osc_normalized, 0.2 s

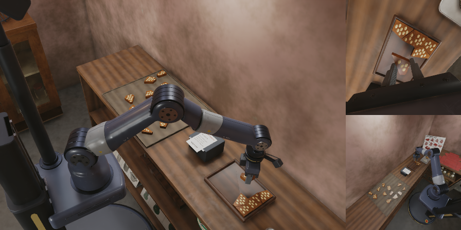R 581 -301 108, 0 1 -100, -66 -75 0, 34. Base. Camera -22 -787 1130, 35 63 -69, 87 -49 0

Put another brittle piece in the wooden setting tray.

[-0.020, -0.128, -0.091, -0.008, -0.001, -0.034, 0.46, 0.000, 0.000, 0.000]
